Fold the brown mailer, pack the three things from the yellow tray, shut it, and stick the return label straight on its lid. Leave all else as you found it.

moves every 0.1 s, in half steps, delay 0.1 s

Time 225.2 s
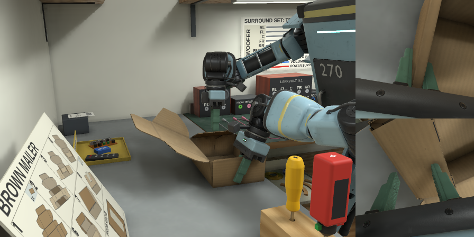C514 R527577514494599491503491400056e552541592 L536600465459591491477500597009e589545399

R496512502510476517504
R497510500508480513500
R498508499506484509500
R498506499504492505500
hold
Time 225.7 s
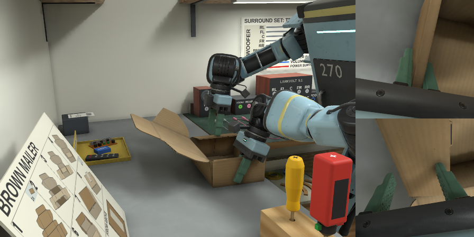C514 R526579514483598495523499403062e552540591 L536600465459591491477500597009e589545399

hold
R499506502501500498505
R499510502500500500506
R500516500
R499518502
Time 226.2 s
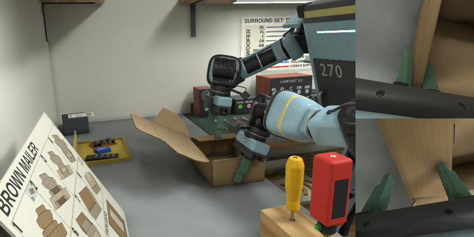C514 R526581514483598495523499403068e552540591 L536600465459591491477500597009e589545399

R499520502
R498522499
R498522499
R498520499501500498503
R498520499500500500503
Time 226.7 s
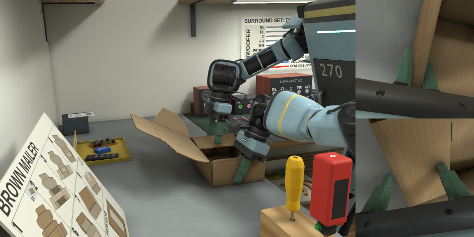C514 R526586515483599496523500403068e553542592 L536600465459591491477500597009e589545399

R498520499502500501491
R500520500
R500518503500500500496
R500520503
R500522503500500500494
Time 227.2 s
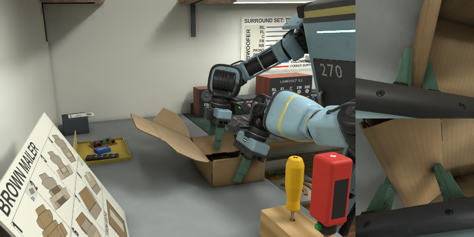C514 R526591515483598496523500403058e554544591 L536600465459591490477500597009e589545400

R499522504
R500520507500500500492
R498518509
R500520507500500500490
R498514509
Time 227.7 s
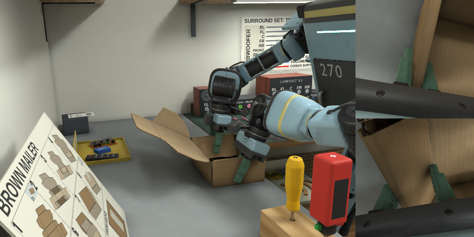C514 R526596516483598496522500403038e556545593 L536600465459591490477500597009e589545399

R499512504
hold
hold
hold
R499502502500500500495
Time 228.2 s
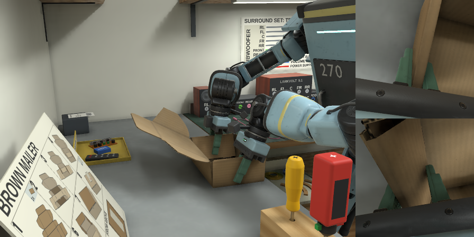C514 R526598517483598496523500403034e556545594 L536600465459591491477500597009e589545399

hold
R500500500500500500497
hold
hold
hold
R500500500500498500495
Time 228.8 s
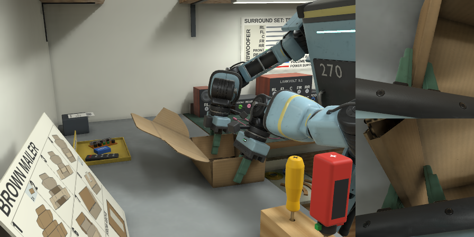C514 R526598518483598496522500403028e557545594 L536600465459591490477500597009e589545399

R499502502500500500490
R498502503
R499502504503500500490
R498502506
hold
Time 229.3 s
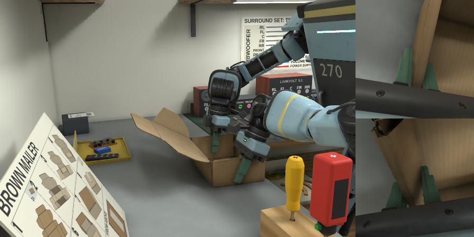C514 R525597518483598495523499403019e557545595 L536600465460591490477500597009e589545399

R498504503503500500491
R496504505
hold
R499504502503500502493
R499504502502500501493
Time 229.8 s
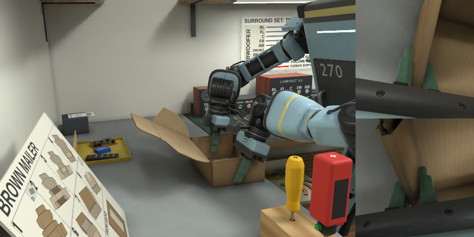C514 R525597519483599495523499403010e557545596 L536600465460591490477500597009e589545399

R500506497503500500495
hold
R500506497500500500500
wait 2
R501504498500500500509
hold
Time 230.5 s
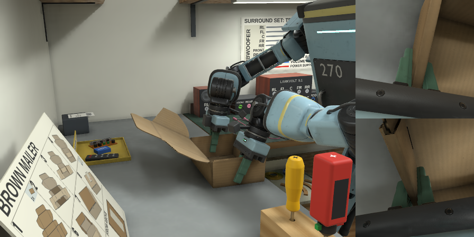C514 R525597519483598496523500403009e557545595 L536600465460591490477500597009e589545399

R498506499497500508500
R497508498497500515500e514512508
R495510496495500521500
R495512496494500525500
R495514496494502525500
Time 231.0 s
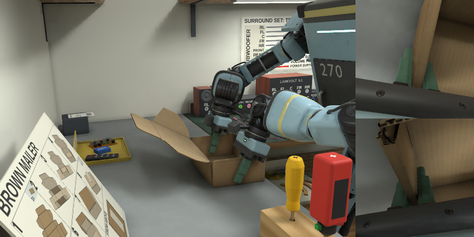C514 R524598519471596494523500403010e559546597 L536600465460591490477500597009e589545399

R497514498493500522500
R498516499
R501520498499500504500
R501522498
R501522498
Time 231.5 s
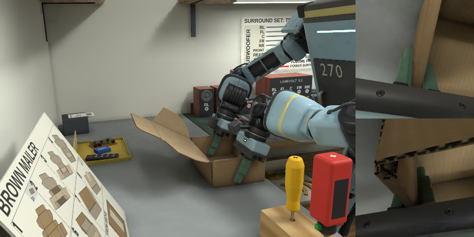C514 R523600519459591491523500403010e562548600 L536600465460591490477500597009e589545399

R501524498
R501528498
R503530500
R503530500499502502509
hold
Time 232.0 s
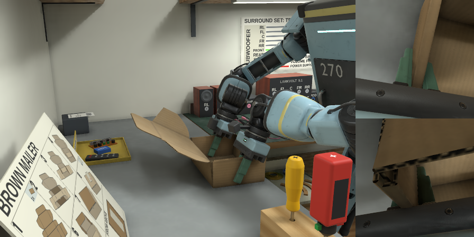C514 R523601519460591491523500403010e562548599 L536600465460591490477500597009e589545399

R501530498
hold
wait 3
R500522500
R501516498
R501508498499500504500
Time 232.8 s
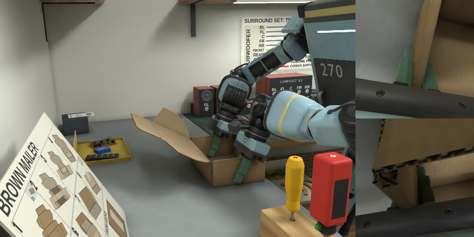C514 R523601519461591491523500403010e562548600 L536600465460591490477500597009e589545399

R500502497
R500500497
R501498498499500504514
hold
R500502500
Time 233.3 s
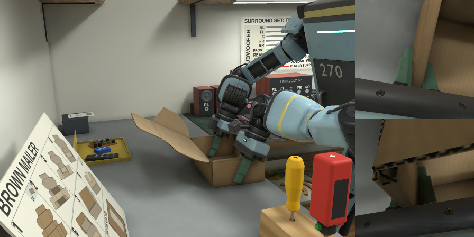C514 R523600519460591491523500403020e562548600 L536600465460591490477500597009e589545399

hold
R499502502500500500505
R499498502
R499496502500500497500
hold
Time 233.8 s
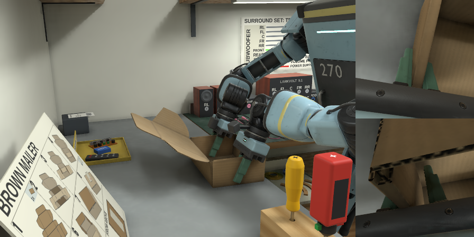C514 R523600519460591491523500403029e562548600 L536600465459591491477500597009e589545399

R500500500
hold
hold
R500492500501500498500 L496502499
R500484500502500494503 L490504497
R500472500502500491500 L481504496
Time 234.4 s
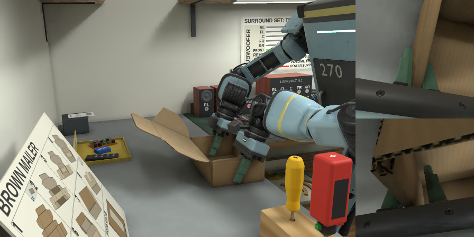C514 R523599519461592491523500403029e561547600 L536600465459591491477500597009e589545399

R500464500503500490503 L475504494
R498456499502500487500 L473506493
R500456497503500485505 L474506491
R498452499504500488500 L473506493
R501452498502502487505 L473506493
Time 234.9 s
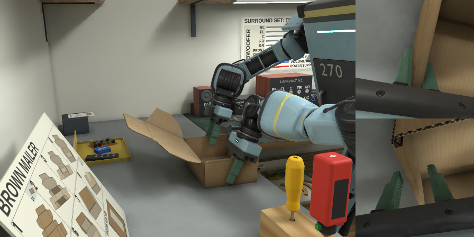C514 R523588519471595493523500403040e557542598 L530600464459591491477500597009e588544401

R500454500502504487500 L478506493
R498462503501508488503 L484506495500500500518
R493468510497518490500
R489474519495528494500 L497506498499500502519
R484476528494532495500 L500504497
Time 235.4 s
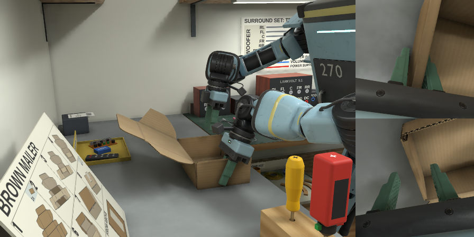C514 R523576520481598495516498401048e553538596 L526600463460591491477500597025e587543402

R480476535494534495505
R477480538492532497500
R476486539492532497500
R479490539494532495500
R482490539495532496503
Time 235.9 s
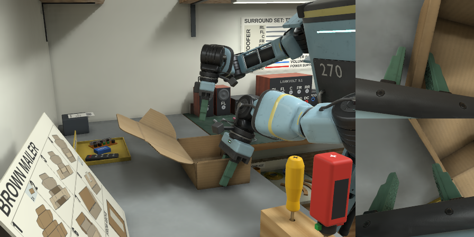C514 R517570529483598494484491402053e555535602 L525600463459591490477500597029e587543402

R484492535495532496500
R483494533494532498500
R482494534494532498500
R482494534494532498500
R482494534494532498500
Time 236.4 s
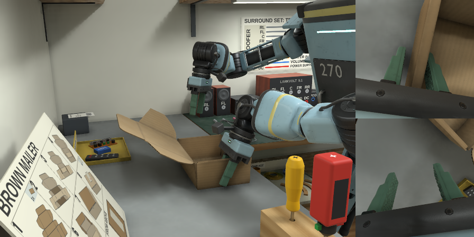C514 R512568539484599494455487412056e559532608 L525600463459591490477500597029e587543402

R482494531495532496503
R483494533495532496500
R484496535494532498500
R486496537494534498500e514500515
R486498537494534498500 Le497496498
